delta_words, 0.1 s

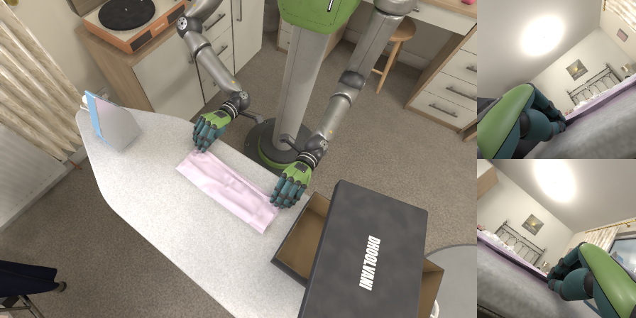R -129 689 400, -52 50 -69, -30 -86 -41, 0, tips 15 42 124, 23 51 126, 4 47 126, -12 47 122, -28 49 110. L 88 690 224, -52 49 -70, 28 87 41, 0, tips 15 -39 126, 20 -49 125, 4 -47 126, -13 -47 122, -27 -49 110. Camera 1588, -2 89 46, 100 2 0

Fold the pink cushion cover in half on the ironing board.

R right 0t502516494i498490496m501495498l500500500 L right 0 open 1t502481493i499510496m501505497r500499500l500500500
